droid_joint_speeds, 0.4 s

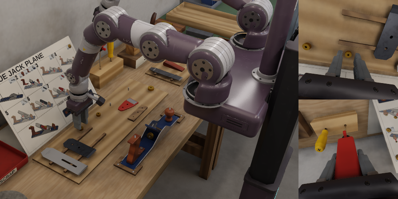R joints -6 61 10 53 -3 35 7, 683 -132 1094, 35 1 -94, -1 100 0, 46. L joints 0 88 -14 81 -1 25 0, 533 189 893, 0 0 -100, 1 100 0, 30. Torso joints 908. Base. Camera -217 1038 1836, 38 -71 -59, -86 -51 5

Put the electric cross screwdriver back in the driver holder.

[0.00, 0.14, 0.02, -0.07, -0.01, -0.09, 0.01, 0.61, 0.01, 0.15, 0.01, -0.19, 0.05, 0.05, -0.04, 0.68, 0.000, 0.000, 0.000, 0.000]
